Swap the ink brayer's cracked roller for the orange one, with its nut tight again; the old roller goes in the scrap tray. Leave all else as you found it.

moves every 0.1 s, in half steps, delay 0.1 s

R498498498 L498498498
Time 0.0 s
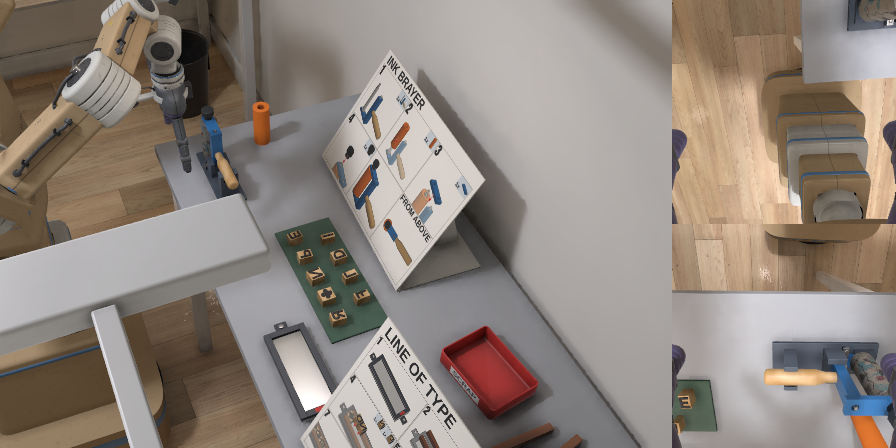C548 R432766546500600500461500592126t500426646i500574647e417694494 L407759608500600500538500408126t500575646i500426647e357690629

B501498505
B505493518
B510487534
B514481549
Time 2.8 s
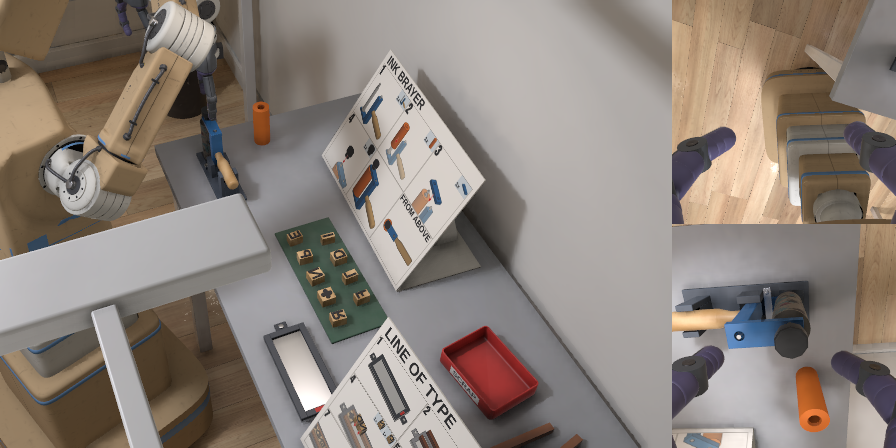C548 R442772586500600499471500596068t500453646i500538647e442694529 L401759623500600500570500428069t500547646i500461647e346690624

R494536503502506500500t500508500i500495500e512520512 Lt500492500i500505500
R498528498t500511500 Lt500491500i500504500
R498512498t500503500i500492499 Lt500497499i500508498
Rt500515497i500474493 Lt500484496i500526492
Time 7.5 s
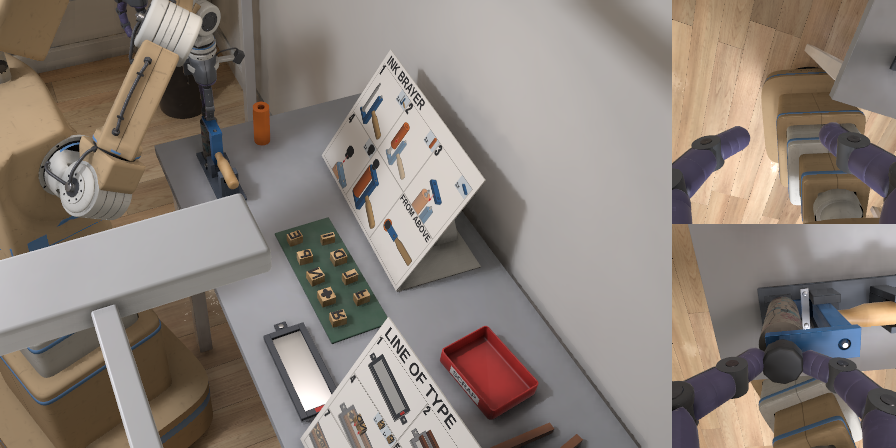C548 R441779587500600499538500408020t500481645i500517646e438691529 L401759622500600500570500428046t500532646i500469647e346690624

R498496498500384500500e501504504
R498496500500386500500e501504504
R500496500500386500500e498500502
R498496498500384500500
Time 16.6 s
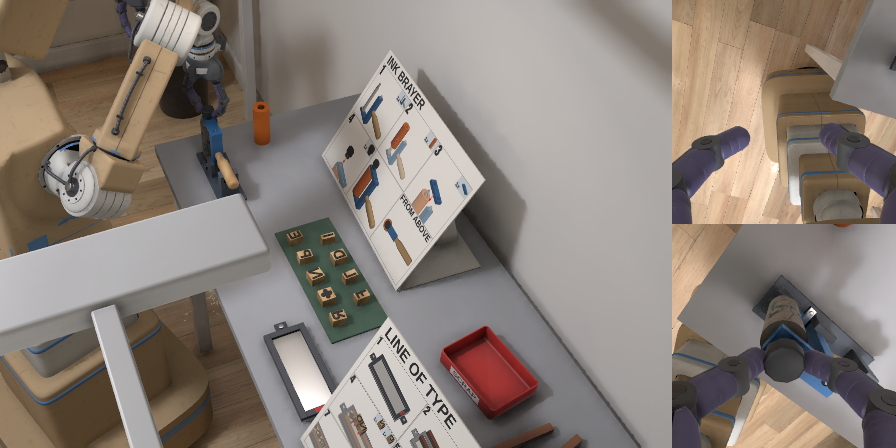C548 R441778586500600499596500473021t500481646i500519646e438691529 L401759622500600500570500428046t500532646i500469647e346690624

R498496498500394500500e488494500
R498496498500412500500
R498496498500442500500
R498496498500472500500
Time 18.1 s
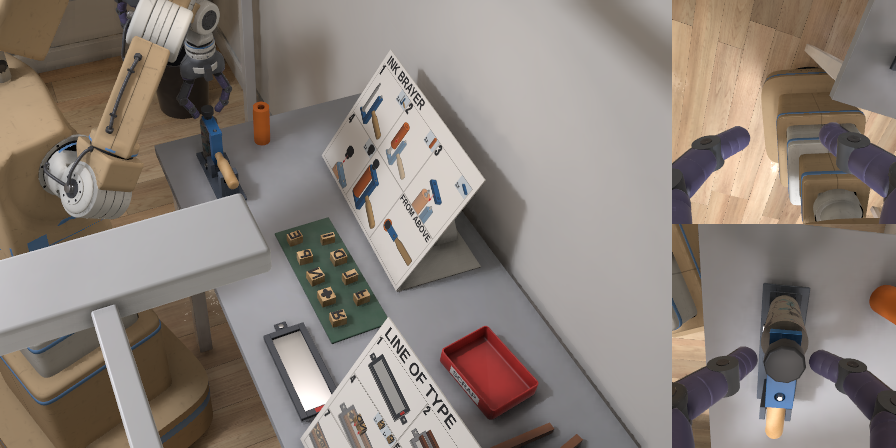C548 R441778586500600499589500546037t500473646i500526647e435689529 L401759622500600500570500428046t500532646i500469647e346690624

R500498498500526500500
R500498498502554500500
R500498498502584500500
R499498496500600500500
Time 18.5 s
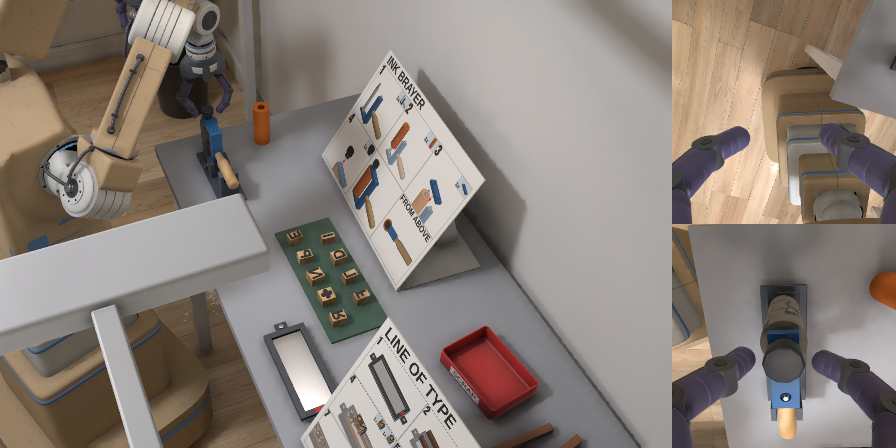C548 R441778587500600500596500529037t500473646i500527647e436689529 L401759622500600500570500428046t500532646i500469647e346690624

R497498496500610500500
R498496498500612500500
R498496498500612500500
R498498498500612500500
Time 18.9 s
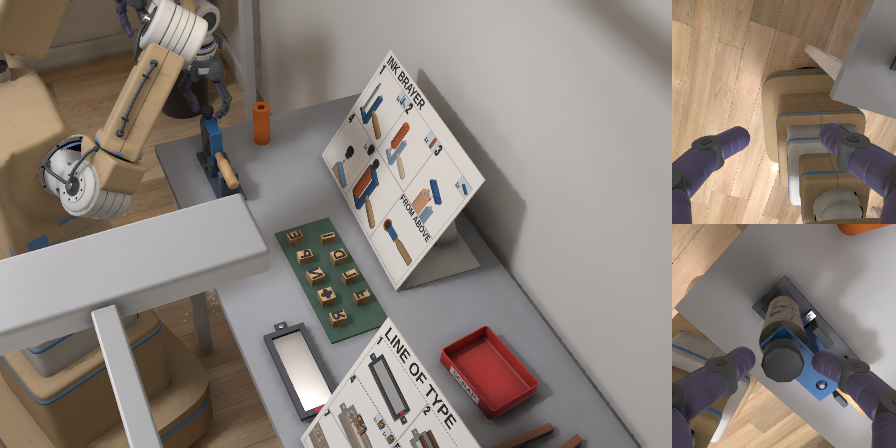C548 R441778586500600500590500456037t500473646i500527647e440692529 L401759622500600500570500428046t500532646i500469647e346690624

R500498498500612500500
R500500498500614500500
R497498496500614500500
R498498498500612500500e506516511
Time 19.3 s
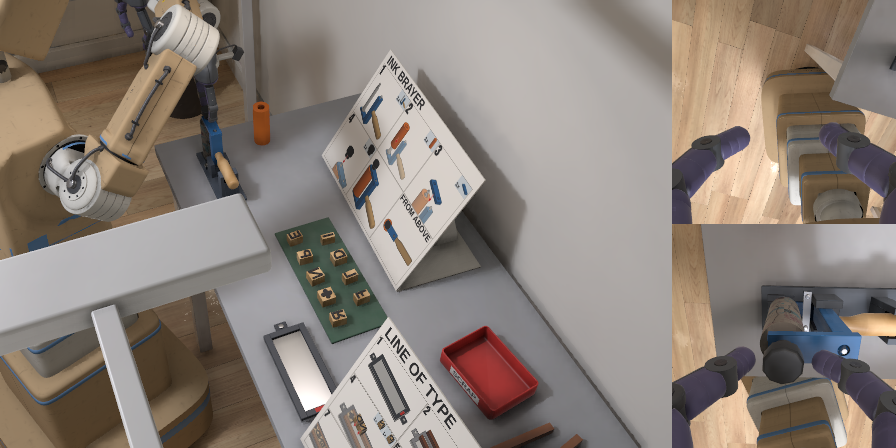C548 R441778587500600500520500402037t500473646i500527647e445697531 L401759622500600500570500428046t500532646i500469647e346690624

R500498498498610500500e497508509
R498498498498612500500e495504507
R498498498500612498500e497502505
R497498496500614498500e499502504
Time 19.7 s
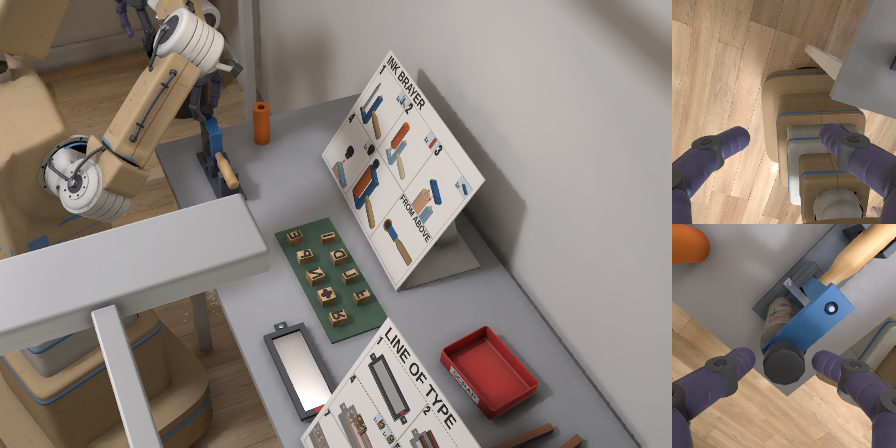C548 R441778587500600500444500417037t500473646i500527647e445698531 L401759622500600500570500428046t500532646i500469647e346690624

R497498496500612500500e499502504
R498496498500612500500e501504504
R500498498500614500500e499502504
R500498498500612500500e496500503
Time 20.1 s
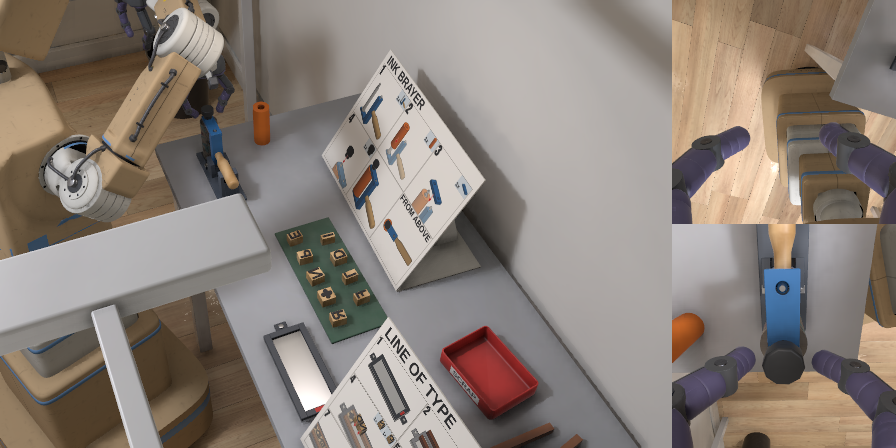C548 R441778587500600500404500473037t500473646i500527647e445698531 L401759622500600500570500428046t500532646i500469647e346690624

R498498498500612500500e498504502
R498498498500610500500e500504502
R498498498500612500500e501504504
R498498498500614500500e500502502
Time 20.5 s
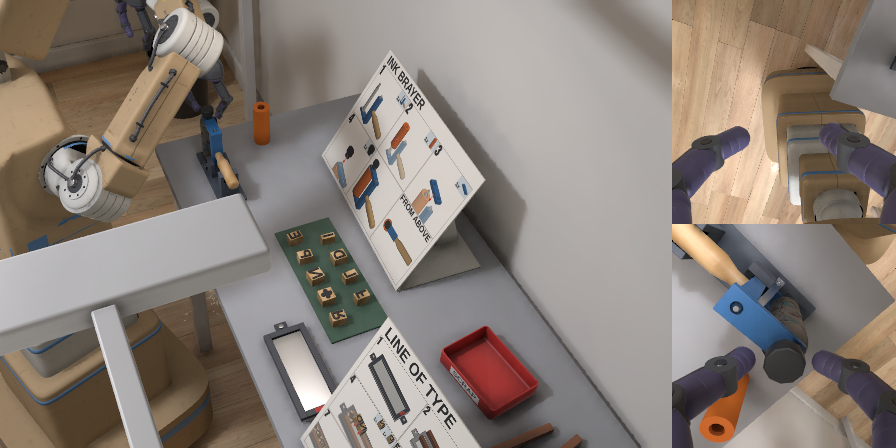C548 R441778587500600500419500558037t500473646i500527647e445698532 L401759622500600500570500428046t500532646i500469647e346690624

R498498498500614500500e498502502
R500498498500612500500e500504502
R500496498502614500500e500504502
R500496498502610500500e500502502
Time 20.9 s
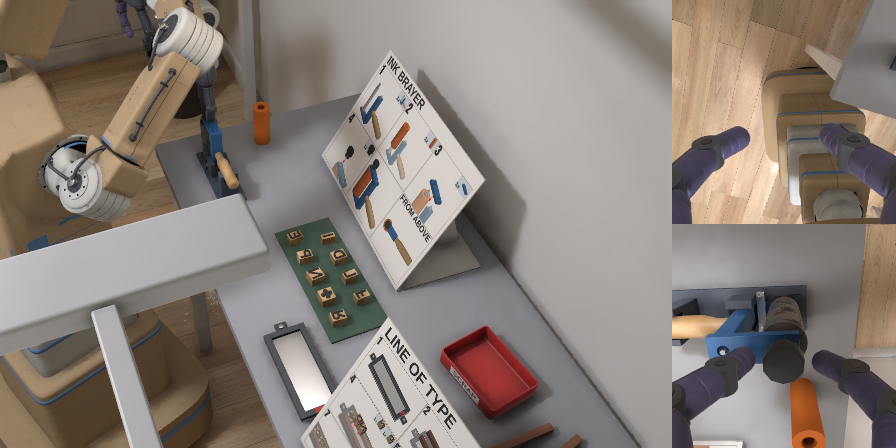C548 R441778587500600500475500597037t500473646i500527647e445698532 L401759622500600500570500428046t500532646i500469647e346690624

R498498498500596500500e499502504
R498498498500576500500e501506506
R500498498500544500500
hold
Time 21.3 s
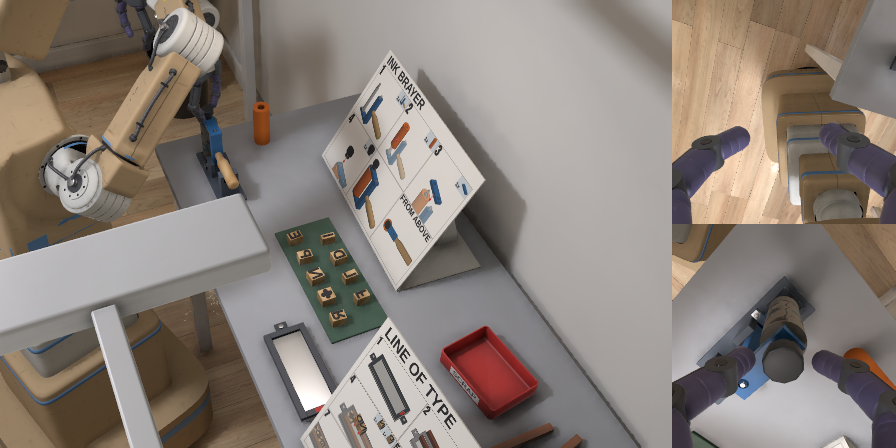C548 R441778587500600500542500591037t500473646i500527647e445698532 L401759622500600500570500428046t500532646i500469647e346690624

hold
R497498496
Rt500506500i500494500
hold
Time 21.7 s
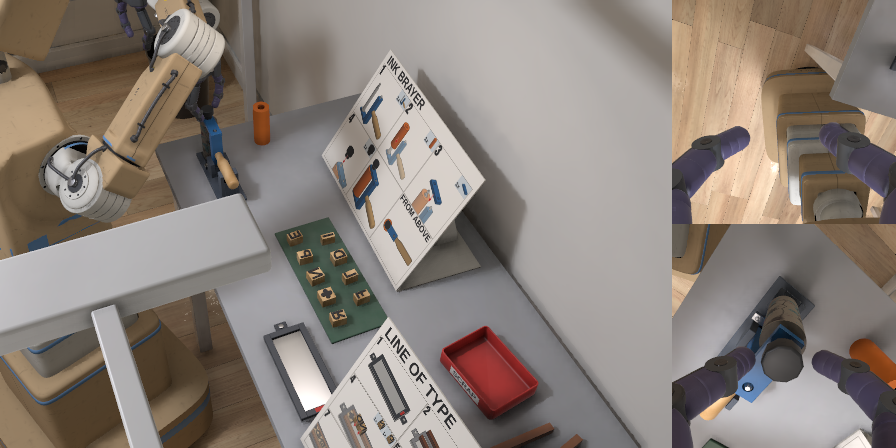C548 R441778587500600500548500588037t500473646i500526647e446699532 L401759622500600500570500428046t500532646i500469647e346690624

Rt500506500i500494500
Rt500506500i500494500
Rt500501500i500494500
Rt500502499i500498499
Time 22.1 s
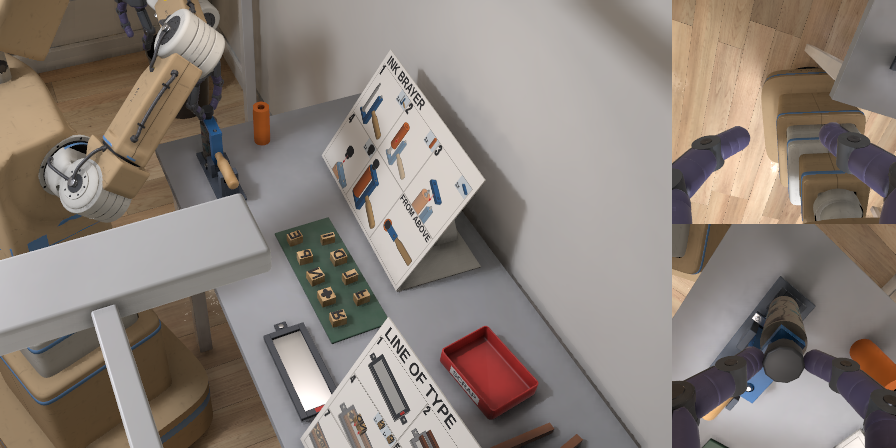C548 R441778587500600500548500588024t500479647i500520647e446699532 L401759622500600500570500428046t500532646i500469647e346690624

Rt500508497i500489496
Rt500515495i500481492
R498498498500496500500t500518493i500476489
R498498498500474500500
R498498498500446500500t500517493i500476489
R500496498500418500500
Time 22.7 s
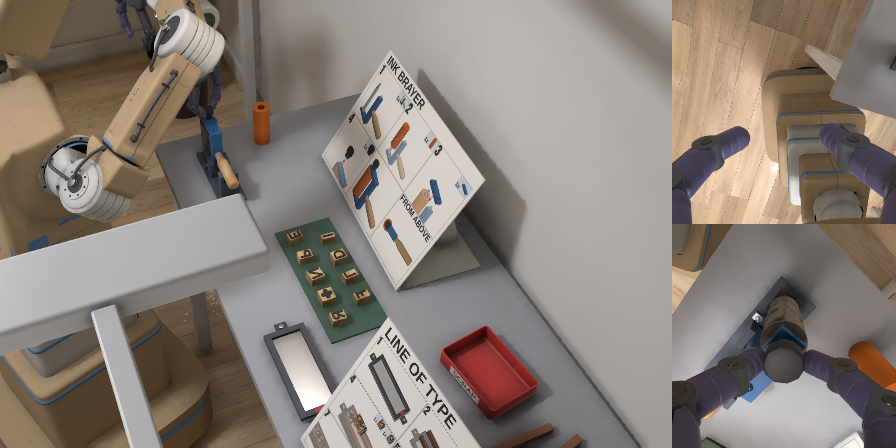C548 R441778587500600500537500593021t500481646i500519646e445698532 L401759622500600500570500428046t500532646i500469647e346690624

R500496498500400500500i500476490
R498498498500390500500e483480495
R497498496502388500500e481480493
R497496496500386500500e481482495
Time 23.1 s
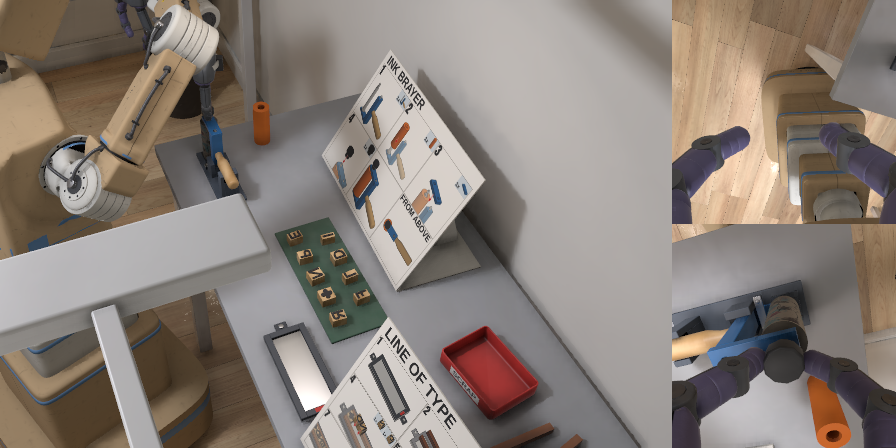C548 R441778587500600500467500595021t500481646i500519646e442694530 L401759622500600500570500428046t500532646i500469647e346690624

R500496498500388500500e481486497
R500498498500390500500e482486499
R498498498500386500500e484490499
R498496498500386500500e490496502
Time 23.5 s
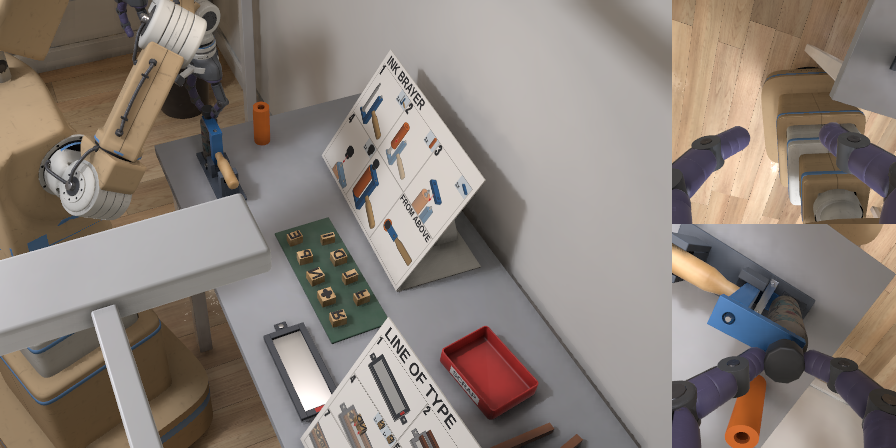C548 R441778587500600500409500542021t500481646i500519646e438691529 L401759622500600500570500428046t500532646i500469647e346690624

R500496498500388500500e498502502
R500498498500388500500e500504502
R500498498500386500500e500502502
R500498498500386500500e498502502
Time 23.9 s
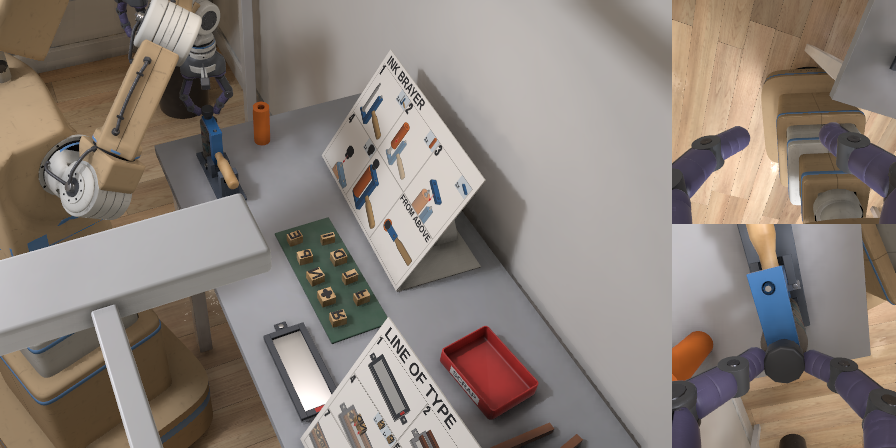C548 R441778587500600500403500474021t500481646i500519646e438691529 L401759622500600500570500428046t500532646i500469647e346690624

R500498498500388500500e500502502
R497496496500388500500e502504502
R497496496500388500500e500502502
R497498496500388500500e500502502
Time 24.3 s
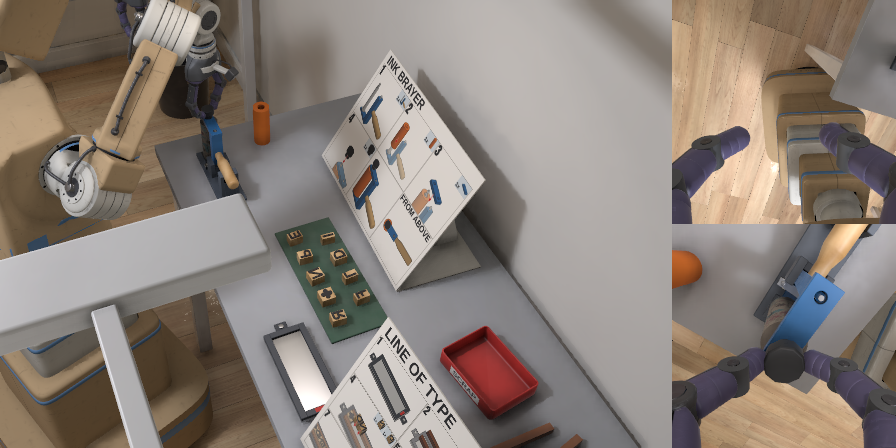C548 R441778587500600500452500412021t500481646i500519646e438691529 L401759622500600500570500428046t500532646i500469647e346690624

R500496498500388500500e500502502
R500496498500388500500e501502504
R498498498500388500500e500502502
R498498498500386500500e500502502
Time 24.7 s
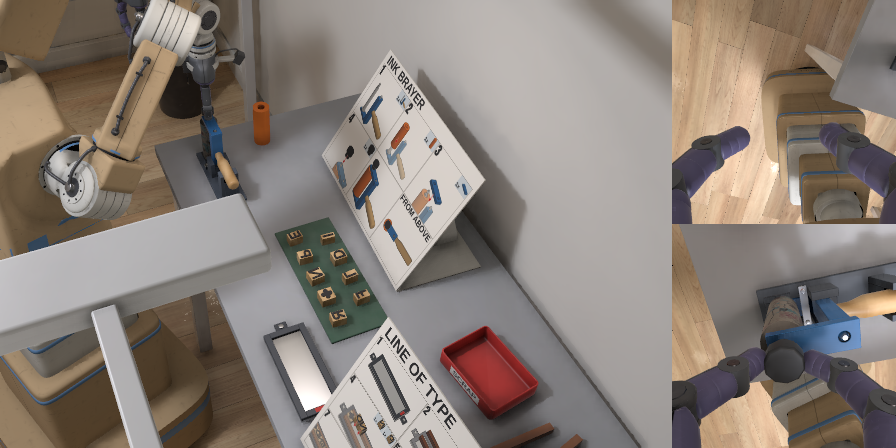C548 R441778587500600499528499404021t500481646i500519646e438691529 L401759622500600500570500428046t500532646i500469647e346690624

R498498498500388500500e500504502
R500496498500388500500e500504502
R500496498500388500500e500502502
R500496498500388500500e500500502
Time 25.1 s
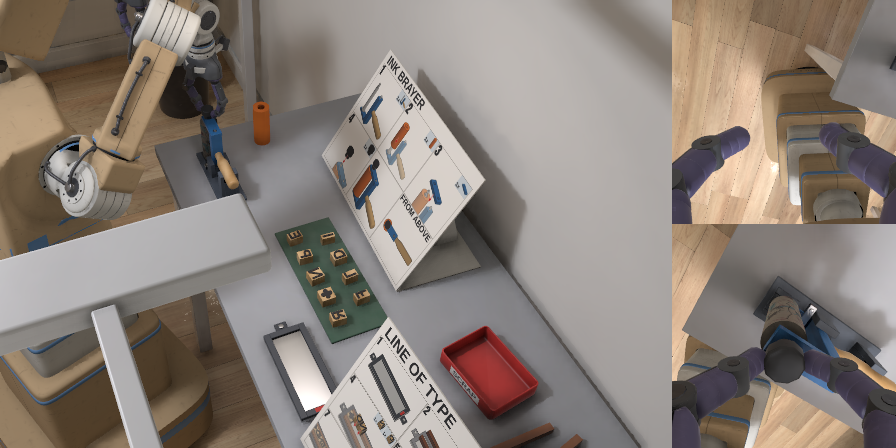C548 R441778587500600500589500454021t500481646i500519646e437691529 L401759622500600500570500428046t500532646i500469647e346690624

R498496498500390500500
R498496498500406500500
R500496498500424500500
R499496496500456500500
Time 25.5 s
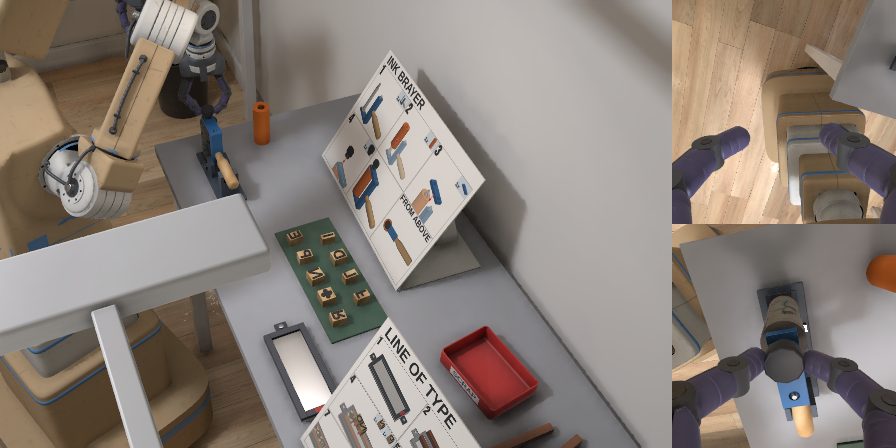C548 R441778587501600500596500527021t500481646i500519646e436689529 L401759622500600500570500428046t500532646i500469647e346690624

hold
hold
hold
Rt500509497i500487496
Rt500501500i500499500
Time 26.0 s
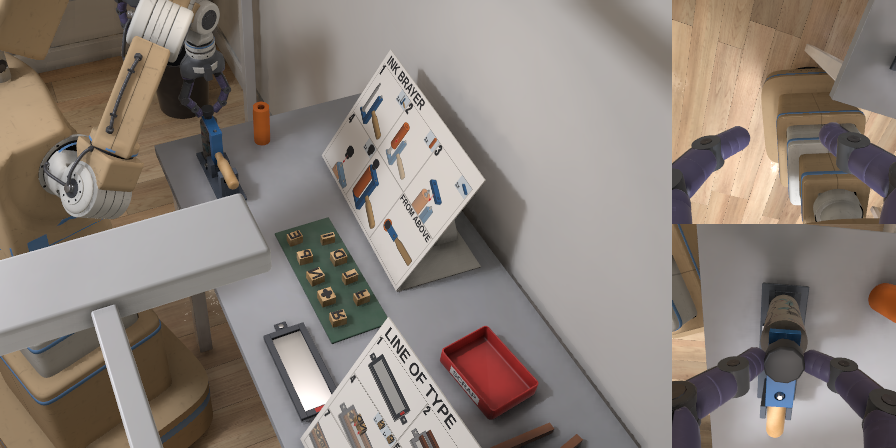C548 R441778586501600500589500545022t500481646i500519647e435689529 L401759622500600500570500428046t500532646i500469647e346690624

Rt500498500i500502500
Rt500496500i500504500
Rt500493499i500506499
Rt500494500i500506500
Ri500504500
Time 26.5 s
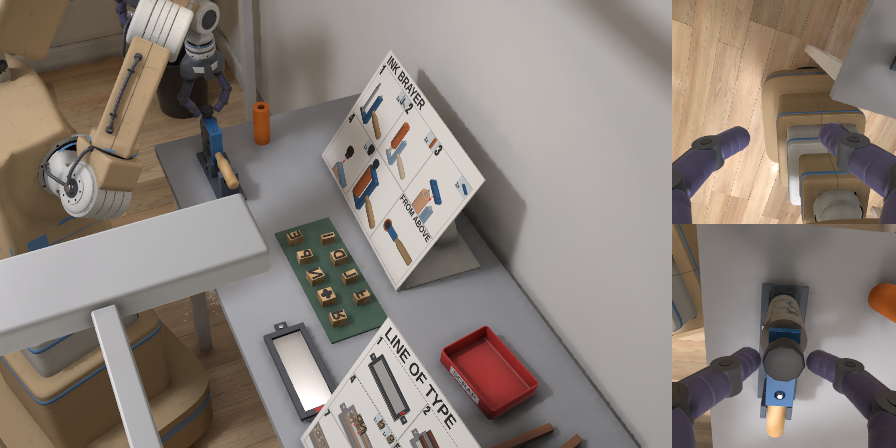C548 R441778586501600500589500545032t500475646i500524647e435689529 L401759622500600500570500428046t500532646i500469647e346690624

Rt500499500
R498498498500514500500
R498498498500540500500
R498498500500568500500
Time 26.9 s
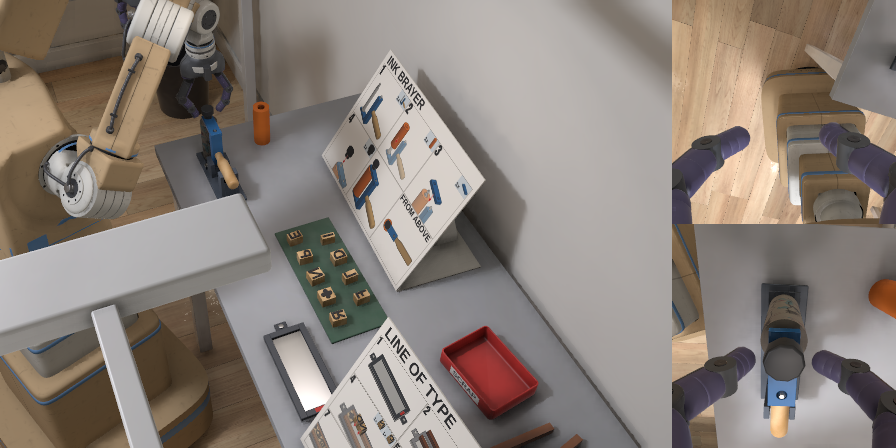C548 R441778586500600500592500539037t500473646i500527647e435689529 L401759622500600500570500428046t500532646i500469647e346690624

R500498498500594500500
R500500498500606500500
R500498498502612500500
R498498498502612500500
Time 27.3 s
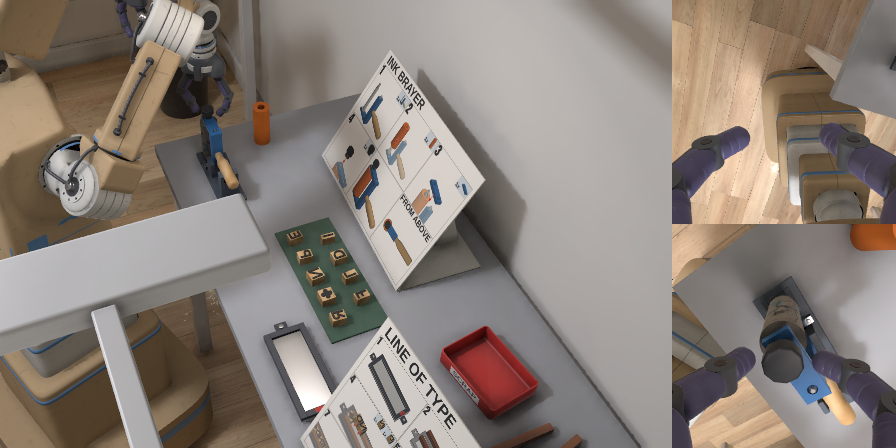C548 R441778587500600500593500464037t500473646i500527647e440692529 L401759622500600500570500428046t500532646i500469647e346690624

R498498498500614500500
R498498498498610500500
R497498496500610500500
R497498496500614498500
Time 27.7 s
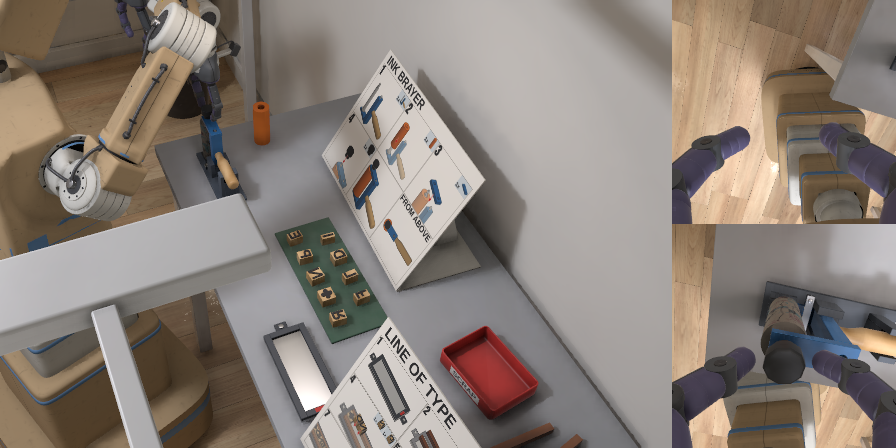C548 R441778587500600500548500412037t500473646i500527647e443695530 L401759622500600500570500428046t500532646i500469647e346690624

R499498496500614500500
R498498498500614500500e501512508
R500498498500612500500e494500503
R497498496500612500500e495500505
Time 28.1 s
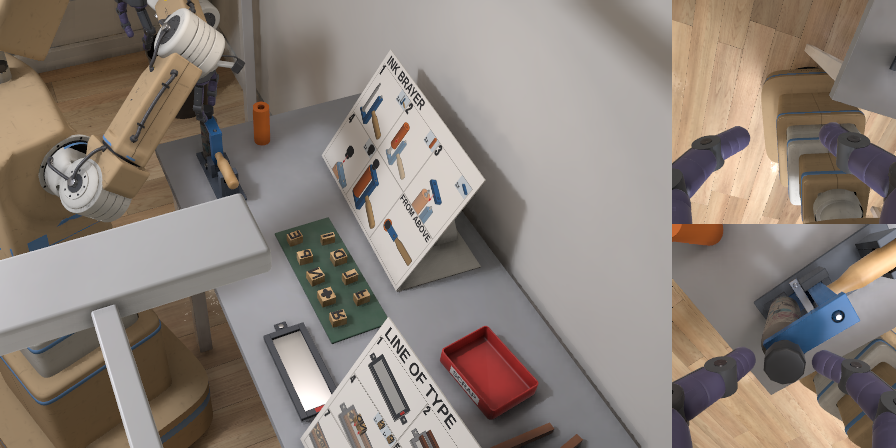C548 R441778587500600500471500404037t500473646i500527647e446698531 L401759622500600500570500428046t500532646i500469647e346690624

R497496496500614500500e499502504
R499498496500614500500e499504506
R500498498500612500500e497504507
R498498498500612500500e497502505
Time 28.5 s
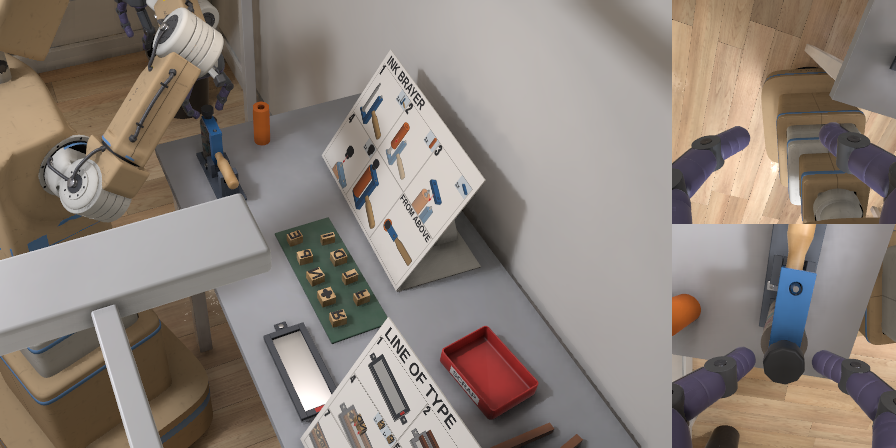C548 R441778587500600500411500455037t500473646i500527647e445698531 L401759622500600500570500428046t500532646i500469647e346690624

R498498498500612500500e497502505
R498496498500614500500e499502504
R498498498500614500500e499502504
R498498498500614500500e499502504
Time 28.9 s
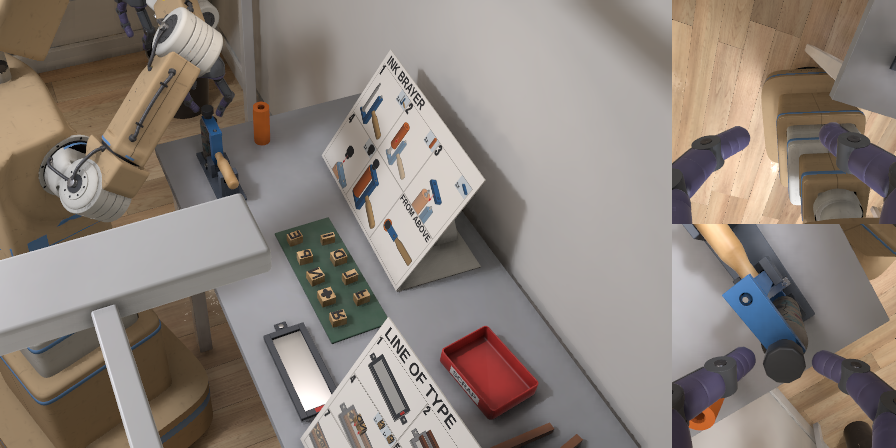C548 R441778587500600500409500542037t500473646i500527647e445698531 L401759622500600500570500428046t500532646i500469647e346690624

R499498496500612500500e501504504
R499498496500614500500e502504502
R500498498502614500500e500502502
R498498498502614500500e500502502
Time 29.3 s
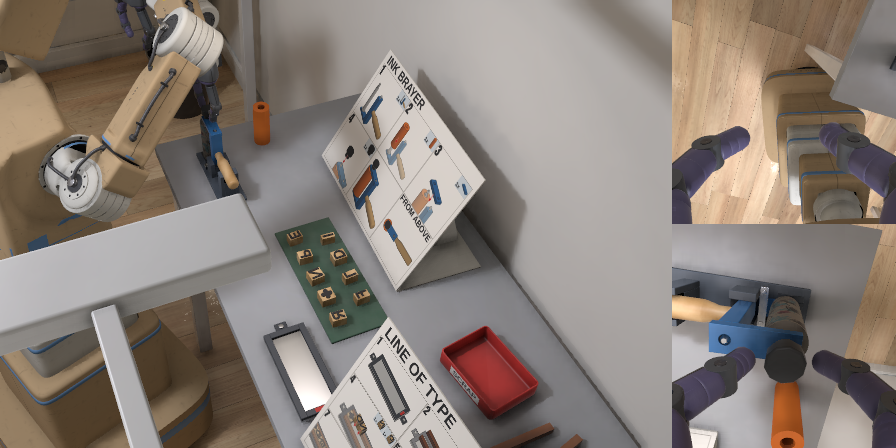C548 R441778586500600500467500594037t500473646i500527647e445698531 L401759622500600500570500428046t500532646i500469647e346690624

R500498498500612500500e498502502
R500496498500604500500e501504504
R500496498500586500500e503508506
R497498496500560500500
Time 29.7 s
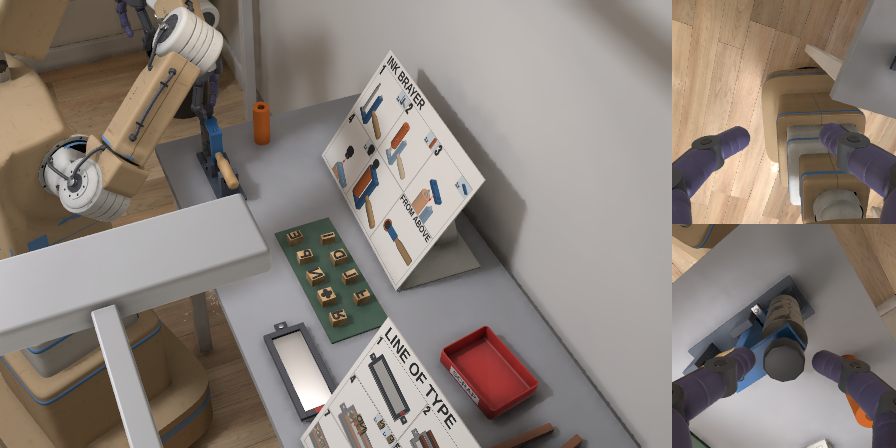C548 R441778587500600500532500595037t500473646i500527647e445698532 L401759622500600500570500428046t500532646i500469647e346690624

hold
hold
R498496498500500500500
hold
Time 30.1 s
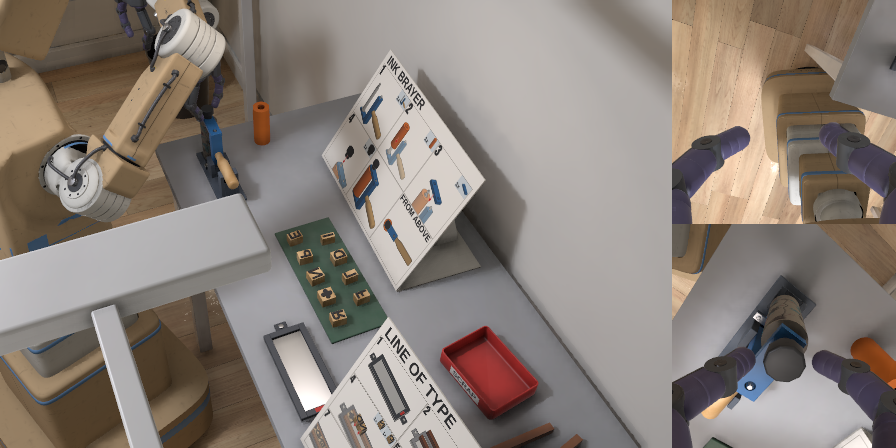C548 R441778586500600499549500587037t500473646i500527647e446699532 L401759622500600500570500428046t500532646i500469647e346690624

R500498498
Rt500504500i500495500
hold
Rt500504500i500495500
Rt500504500i500495500
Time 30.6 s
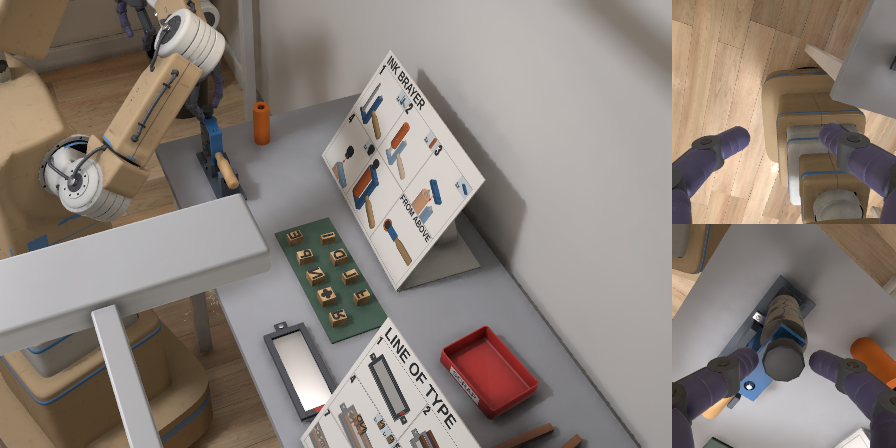C548 R441778586500600499549500587031t500476646i500524647e446699532 L401759622500600500570500428046t500532646i500469647e346690624

Rt500504500i500495500
Rt500504500i500495500
Rt500502500i500496499
Rt500508497i500487495
Rt500514494i500478490
Rt500516493i500476489
R497496496502486500500t500516494i500476490
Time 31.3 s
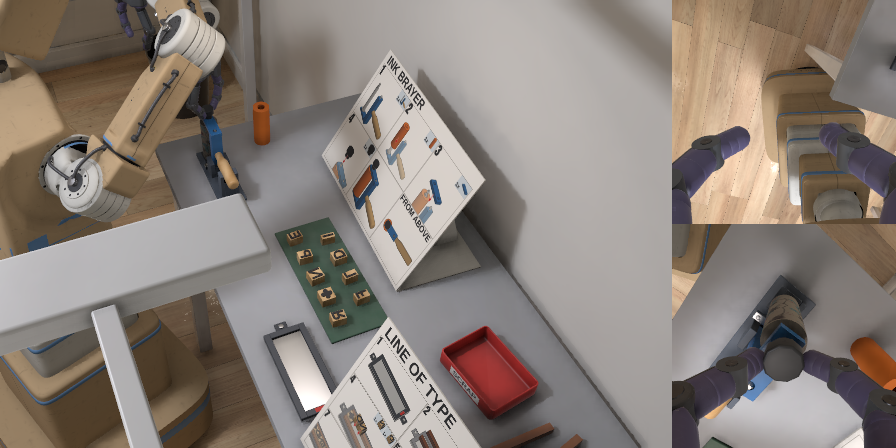C548 R441778586500600499549500587021t500481645i500518646e446699532 L401759622500600500570500428046t500532646i500469647e346690624

R497496496502460500500
R498496498500430500500
R498498500500406500500
R498498500500394500500e481484497
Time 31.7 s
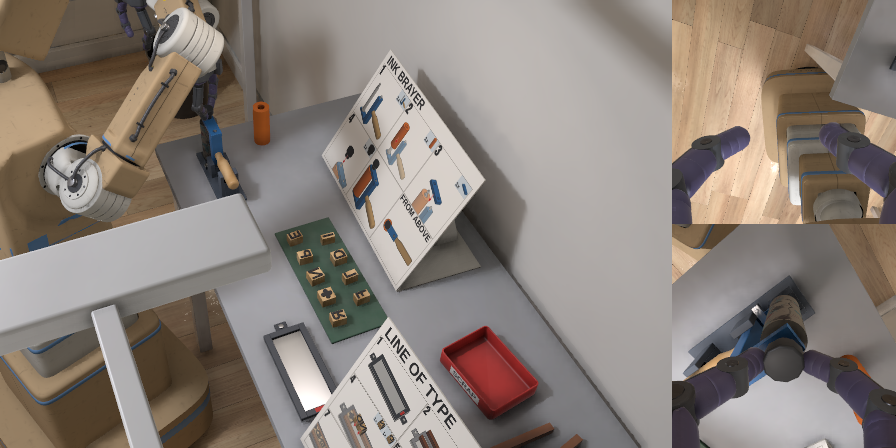C548 R441778587500600500506500600021t500481645i500518646e445697531 L401759622500600500570500428046t500532646i500469647e346690624

R498496498500390500500e479482496
R500496498500388500500e479484498
R500496498500388500500e482486499
R498496498500390500500e482486499
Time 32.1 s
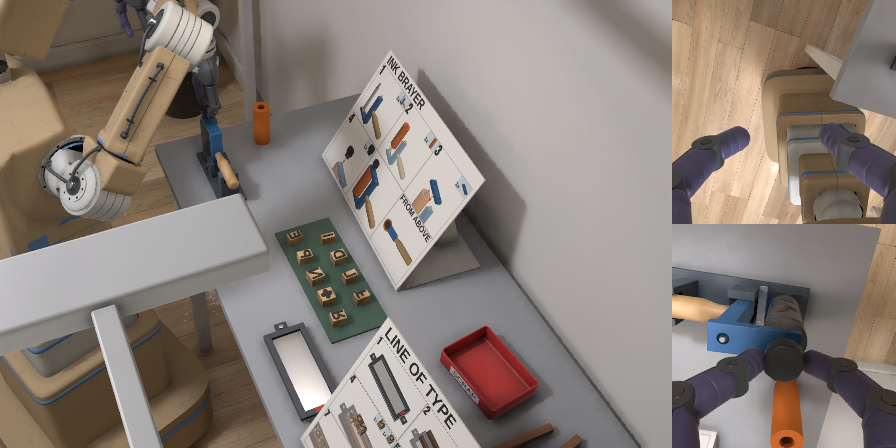C548 R441778587500600500441500581021t500481645i500518646e441694530 L401759622500600500570500428046t500532646i500469647e346690624

R498496498500388500500e482486499
R497496496500388500500e484490499
R499496496500388500500e492496499
R500496498500388500500e498500502
